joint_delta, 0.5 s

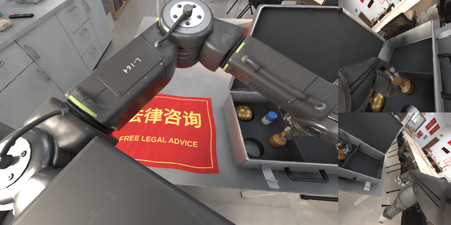R joints 81 110 -49 120 100 -80 15, 346 -451 1031, 0 0 -100, 100 0 0, 81, tips 13 -10 103, 18 89 104, 3 89 105, -11 90 102, -24 88 86. L joints 105 -6 -100 94 66 -73 89, 442 -185 879, 0 0 -100, -95 32 0, 19, tips 13 -23 105, 20 -55 105, 5 -54 105, -9 -36 47, -18 -35 43. Torso joints 582. Base. Head 30 55. Camera 115 33 1241, 49 29 -82, 50 -87 0

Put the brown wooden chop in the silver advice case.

R500501498501500502500500 L458500509499460483498485t502488497i499506499m500507497r500500500l501501500 T501 B500500500 E499500
